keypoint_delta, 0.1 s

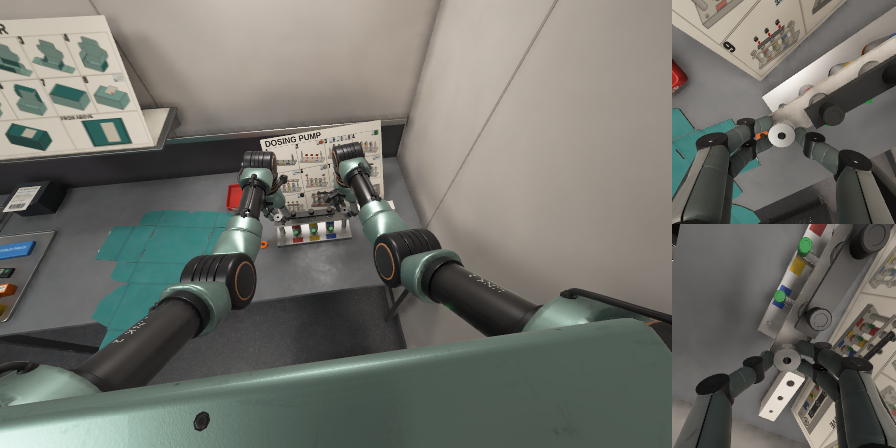R 31 686 495, 0 100 0, -63 0 77, 21, tips 0 -18 145, 12 21 146, -12 20 146. L -191 685 465, -1 100 0, 88 0 -48, 21, tips 0 19 145, 12 -20 146, -12 -19 146. Base. Head -7 57. Camera 806, 0 84 54, 100 0 0

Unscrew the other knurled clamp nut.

R500500500491501511510501488t500511496i500492498m500490497 L499500500487500508513500494t500488496i500508498m500508498 B500500500
